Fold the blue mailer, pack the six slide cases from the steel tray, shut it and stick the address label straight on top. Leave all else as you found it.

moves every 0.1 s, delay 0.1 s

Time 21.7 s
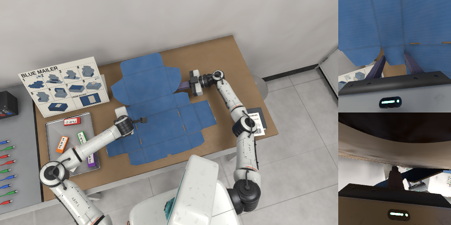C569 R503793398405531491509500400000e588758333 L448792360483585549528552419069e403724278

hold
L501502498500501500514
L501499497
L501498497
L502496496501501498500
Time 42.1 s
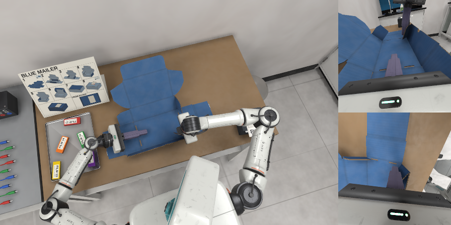C569 R521791337494598520531521407000e600730334 L477794339589532531532502405000e392762249

hold
hold
hold
R500485518488500502540
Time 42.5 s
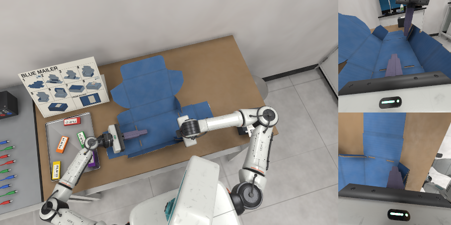C569 R521792335494598520531521407000e599731334 L477794339589532531532502405000e392762249

R501467535478499505540
R502457542479498512540
R502457540485498518540
R499467541488500515540
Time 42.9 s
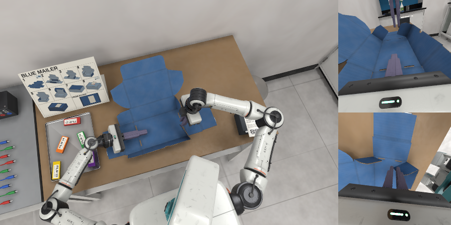C569 R522777348481598494531500405021e603728333 L477794339589532531532502405000e392762248

R494482541488501508540
R490498535489500501540
R492510526491500498540
R495519513496500498536
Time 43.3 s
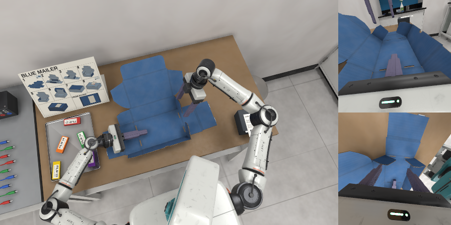C569 R519770364471593477532487406101e598728335 L477794339589532531532502405000e392762248

R499522502
R503513490
R506502482500501499500
R508499478
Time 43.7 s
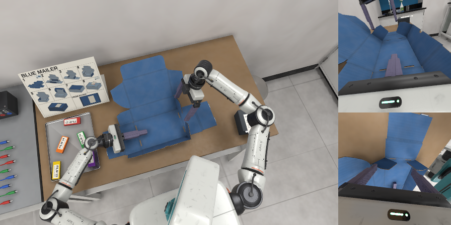C569 R520776362472593476531485406126e596731335 L477794339589532531532502405000e392762248

R508502477
R507505478500500500500
R506508481502500501500
R503511490506499502500
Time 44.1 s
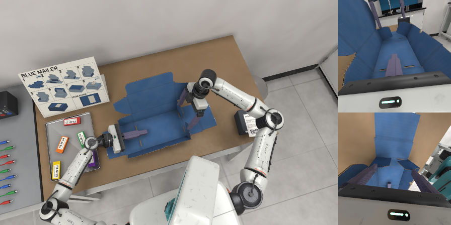C569 R523776352471593478531487406126e605732332 L477794339589532531532502405000e392762249

R500511499508499503500
R498508505507500502500
R497508510505500501500
R497509512
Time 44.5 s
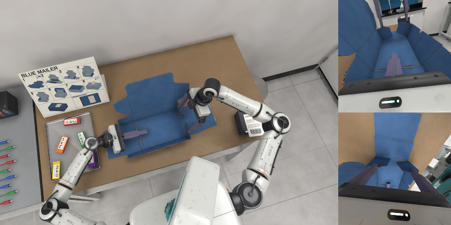C569 R524777351468594487531498405126e611733329 L477794339589532531533502405000e392762249

R497510511e498500501
R498510508e498500501
Re500501500
hold
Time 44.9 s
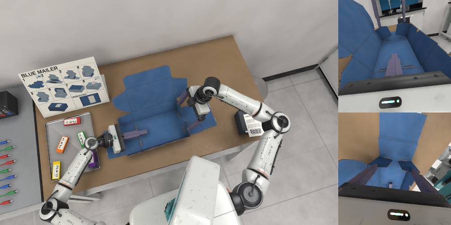C569 R523777354466594489532500405126e610732329 L477794339589532531533502405000e392761249

hold
R500512502500500498460
R500515502500500498460
R500517502500500499460
R501519502500500499460
R502519502
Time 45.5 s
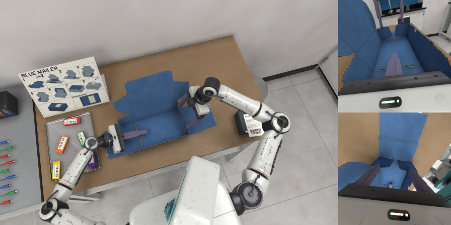C569 R523778354466594490531501405095e611733329 L477794339589532531533502405000e392762249

R503520502
R503523502
R503525502
R502526501
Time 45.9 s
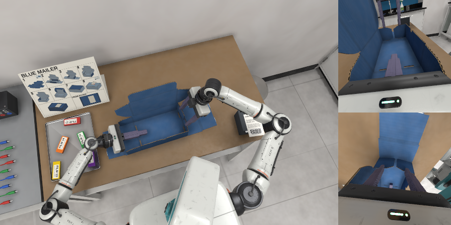C569 R523779354465593491531502405075e612733328 L477794339589532531533502405000e392762249

hold
hold
L494513497
L489500496
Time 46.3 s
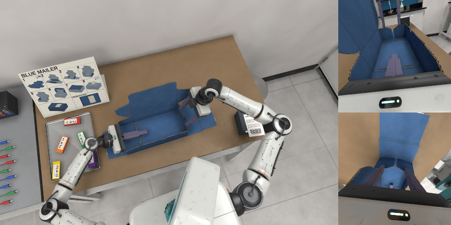C569 R523779354464593491531503405075e613734328 L477794339589532531533502405000e392762249

L482490497497501504500
L475482498
L459487499499501500500
L446494499500501499500e493491489
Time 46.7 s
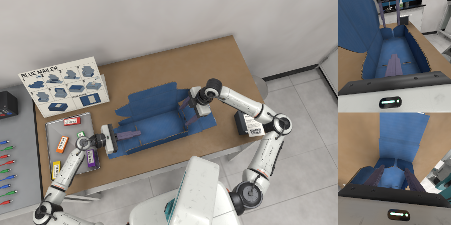C569 R523779354464593491531503405075e613734328 L467789336588537530532501405000e389757246

L442499502500500498500e495493493
L445500509500500498500
L456503527
L470506542
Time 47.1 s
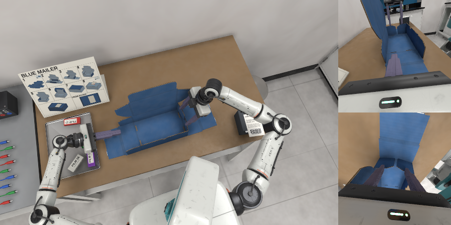C569 R523779354464593491531503405075e613734328 L443788338589534530532500405000e387754243

L497508541
L520509530
L529509510
L528507493
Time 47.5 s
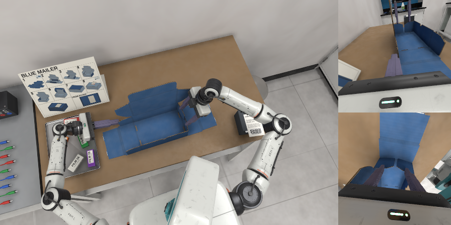C569 R523779354464593491531503405075e613734328 L444790352589534529531500405000e394756259

L527505481
L528503477
L532502484
L535502494e499500497
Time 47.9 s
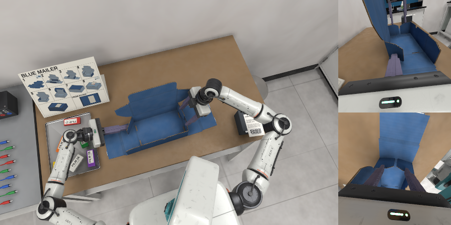C569 R523779354464593491531503405075e613734328 L456791343589535530532500405000e391758250

L535502508e505501511
L530502520
L519502524
L509502522
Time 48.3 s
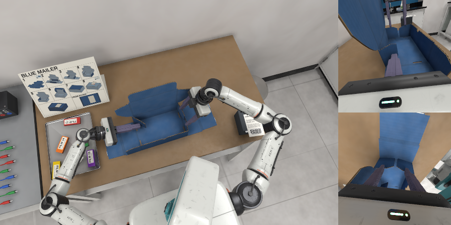C569 R523779354464593491531503405075e613734328 L469791347589534529531500405000e392759254

L503502515
L498502504
L483499483
L468497464
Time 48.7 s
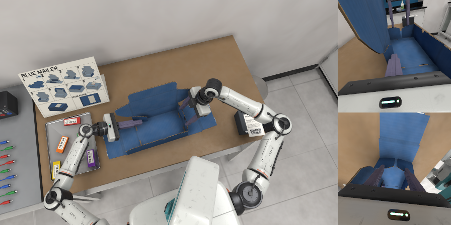C569 R523779354464593491531503405075e613734328 L470791350589534529531500405000e395759259

L463497454
L466499451
L468499450
L472500449
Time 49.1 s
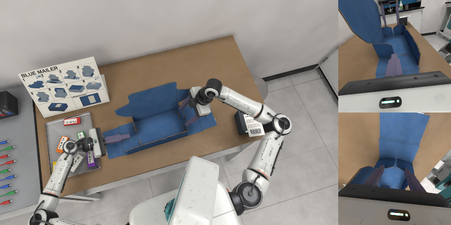C569 R523779354464593491531503405075e613734328 L455789329589535530532501405000e386755239

L486501447
L502503449
L521505469
L532507493
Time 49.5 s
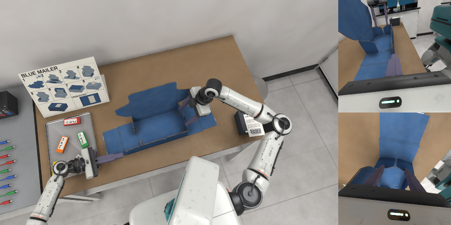C569 R523779354464593491531503405075e613734328 L451790307589535530532501405000e382746217

L527507514e501511517
L516506527e502515526
L508503535e503515530
L507502538
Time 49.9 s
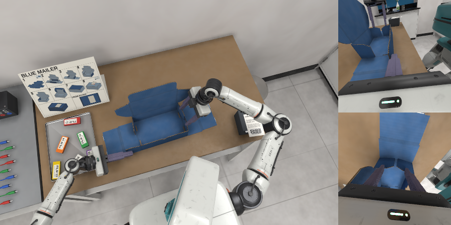C569 R523779354464593491531503405075e613734328 L461791313589534529531500405000e383749222

L515500536
L523501530
L530501518
L534502506
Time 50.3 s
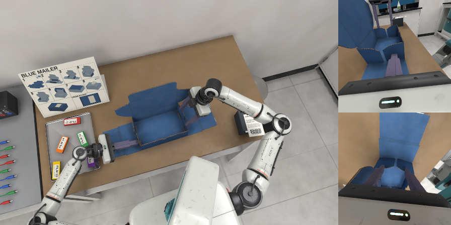C569 R523779354464593491531503405075e613734328 L469791326589535529531500405000e386755236

R502525500498500496500 L531502496
L520502491
L509502493
hold
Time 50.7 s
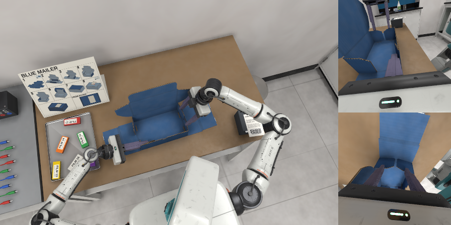C569 R523779354464593491531502405075e612734328 L479791324589534530532500405000e387757238

L502502499
hold
L498501501499501500540
L478496508499501502540
L454490515498501505540
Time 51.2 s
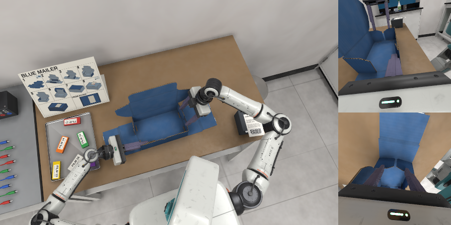C569 R523779354464593490531502405075e612734328 L479791324589535529531500405000e386757238

L442485513496500513540
L444483507494501520540
L454487502496506522540e495470509
L466493500500512521534
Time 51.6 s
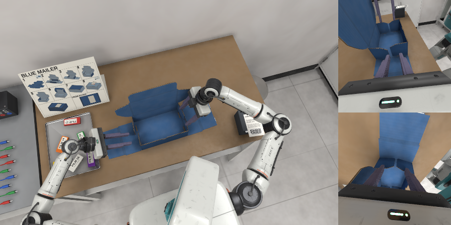C569 R523779354464593491531502405075e613734328 L455784328580554526530502405045e384747237

L479500499505519519500
L488505498508524517500
L491507498509526516500
L491507498509526516500
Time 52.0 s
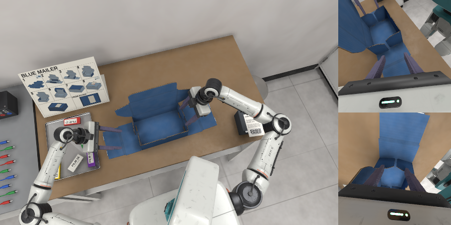C569 R523779354464593491531502405075e612734328 L447784326568573510498515401068e385741246

L491507498509525516500
L490506499509525516500
L490506500508526516500
L490506501508526516500
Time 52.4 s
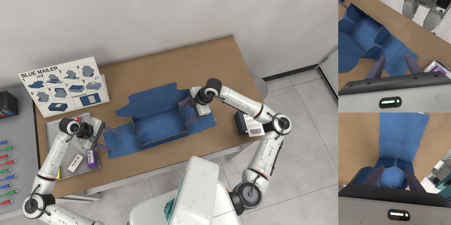C569 R523779354464593491531502405075e612734328 L443786324550587499457523413068e387739254

L490506501509525516500
L489506501509525516500
L489505501509526516500e503490507
L490505502508525515500
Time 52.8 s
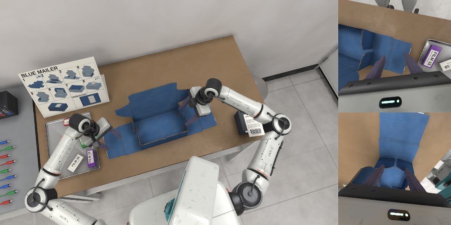C569 R523779354464593491531502405075e612734328 L438788324526596496422519440068e389736259

L491504503508521513500
L493504502506516510500
L496503502503510506500
L498502502501505503500
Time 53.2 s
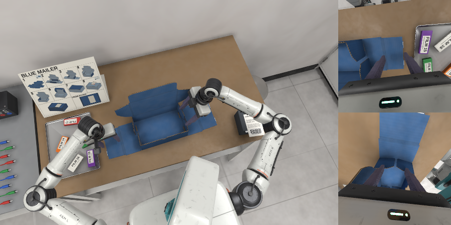C569 R523779354464593490531502405075e613734328 L435789324508600502406509466068e390733260

hold
hold
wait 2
L500502503
L500503504
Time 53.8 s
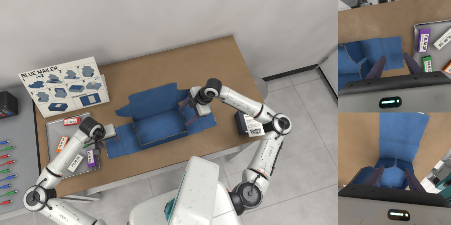C569 R523779354464593490531502405075e613734328 L434789324507600503405507469068e390733260

L500504504
hold
hold
L500503503
L499512503
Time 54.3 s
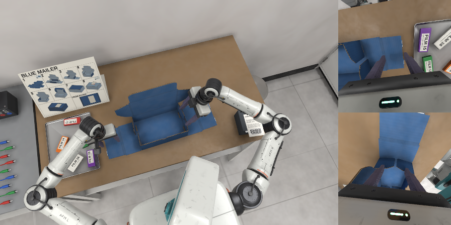C569 R523779354464593490531502405075e613734328 L434789324507600503405507469068e390733261

L499522502
L499521502
L501515503
L507508505
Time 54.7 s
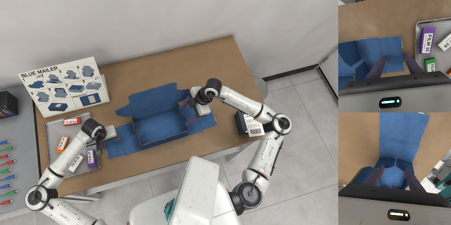C569 R523779354464593490531502405075e613734328 L434796324507600502405507469068e390736260

L511504506
L510502505
L509500505500500500500
L509499504498501505500
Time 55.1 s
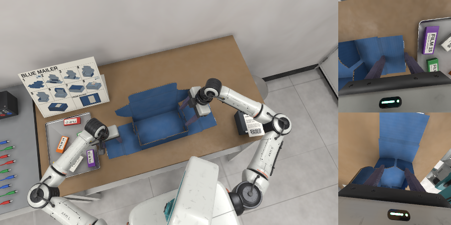C569 R523779354465593491531502405075e612734328 L435797325505600502405505468070e391736262

L509497504496501512500
L510495505494500518500e526485537
Re497504501 L511494505492500522500e536475541
L512495506492501523500e541469541
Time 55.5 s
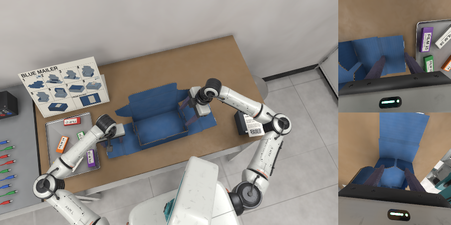C569 R523779354465593491531502405075e612734328 L436795325485599495406484469070e398732272

L514496506493501520500e542472535
L515495507496501511500e532476522
L516494507500501499497e514479507
L511498505504501486500e486484486
